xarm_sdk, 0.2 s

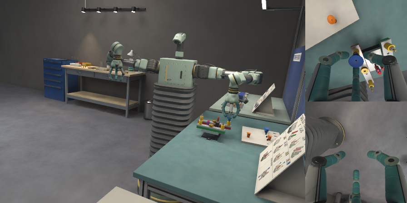R 283 -421 270, 0 0 -100, 1 -100 0, 63, tips 0 -39 147, 34 20 147, -34 20 147. L 361 453 140, 0 2 -100, 100 3 0, 41, tips 0 29 146, 24 -14 146, -25 -15 146. Base. Camera 1818 453 513, -92 -33 -23, -36 93 7
right.set_servo_cartesian([283.3, -420.5, 269.9, -180.0, 0.1, 0.6])
right.set_gripper_position(375)
right.move_thumb(0.0, -38.9, 146.8)
right.move_index(34.5, 20.2, 147.1)
right.move_middle(-33.9, 19.7, 146.9)
left.set_servo_cartesian([361.3, 453.0, 139.8, -179.9, -0.9, 91.5])
left.set_gripper_position(245)
left.move_thumb(0.0, 28.7, 145.9)
left.move_index(24.2, -14.3, 146.2)
left.move_middle(-24.6, -14.5, 145.7)
base.move(0.0, 0.0, 0.0)

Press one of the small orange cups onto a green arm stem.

right.set_servo_cartesian([283.5, -420.3, 270.0, -179.9, 0.1, 0.6])
right.set_gripper_position(372)
right.move_thumb(0.0, -39.6, 146.6)
right.move_index(34.2, 20.1, 147.1)
right.move_middle(-33.6, 19.4, 146.8)
left.set_servo_cartesian([358.9, 463.7, 168.6, -179.8, -0.9, 91.5])
left.set_gripper_position(296)
left.move_thumb(0.0, 32.9, 145.8)
left.move_index(28.4, -16.7, 146.2)
left.move_middle(-28.9, -16.9, 145.7)
